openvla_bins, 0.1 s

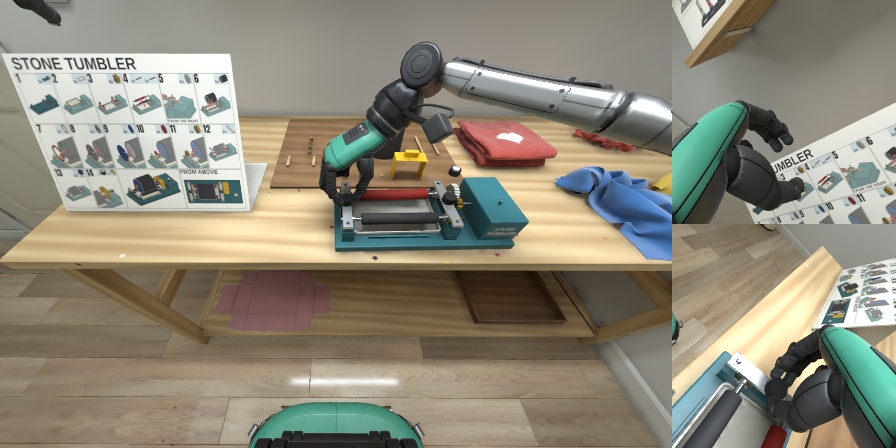R 18 -53 429, 0 65 76, -99 12 -10, 16, tips 15 26 124, 24 58 125, 6 58 125, -10 40 64, -21 39 57. L -335 -270 259, -9 20 98, 15 97 -18, 38, tips 15 -20 125, 24 -73 125, 6 -73 125, -10 -40 66, -21 -39 59. Base. Head 0 34. Camera 375, 0 -65 -76

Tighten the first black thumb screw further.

128 128 128 128 151 155 2 128 128 128 128 127 128 128 128 128 128 128 127 128 128 128 128 128 128 128 128 128 101 128 128 128 128 128 128 128 128 128 128 128 128 128 128 128 128 128 128 128 128
